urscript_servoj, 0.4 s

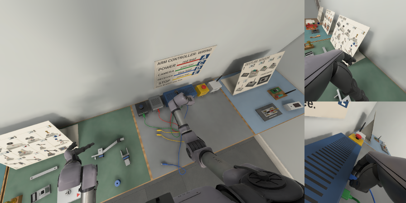R joints 11 3 74 -37 -81 93, 479 -409 853, 7 -4 -100, 4 -100 4, 12, tips 14 32 124, 21 58 125, 5 59 125, -12 42 56, -28 39 51. L joints -28 19 132 -13 -70 103, 368 370 993, 54 -29 -79, -29 -95 15, 96, tips 15 12 123, 26 -105 124, 5 -106 125, -16 -106 122, -40 -102 103. Torso joints 565. Base. Head -18 65. Camera 218 -19 1656, 40 -13 -91, -31 -95 0
servoj([0.2006, 0.0566, 1.2889, -0.6389, -1.4175, 1.6226]) # right
rq_move(224) # right
set_thumb([0.014, 0.032, 0.124]) # right
set_index([0.021, 0.058, 0.125]) # right
set_middle([0.005, 0.059, 0.125]) # right
set_ring([-0.012, 0.042, 0.056]) # right
set_little([-0.028, 0.039, 0.051]) # right
servoj([-0.4913, 0.3297, 2.3101, -0.2252, -1.2190, 1.8051]) # left
rq_move(0) # left
set_thumb([0.015, 0.012, 0.123]) # left
set_index([0.026, -0.105, 0.124]) # left
set_middle([0.005, -0.106, 0.125]) # left
set_ring([-0.016, -0.106, 0.122]) # left
set_little([-0.040, -0.102, 0.103]) # left
set_torso([0.565])
set_base([0.000, 0.000, 0.0000])
set_head([-0.3138, 1.1347])

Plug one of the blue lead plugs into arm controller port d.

servoj([0.2167, 0.0558, 1.2695, -0.6403, -1.4135, 1.6248]) # right
rq_move(254) # right
set_thumb([0.017, 0.055, 0.116]) # right
set_index([0.020, 0.046, 0.120]) # right
set_middle([0.005, 0.049, 0.120]) # right
set_ring([-0.011, 0.041, 0.057]) # right
set_little([-0.027, 0.039, 0.051]) # right
servoj([-0.4884, 0.3295, 2.3091, -0.2245, -1.2199, 1.8042]) # left
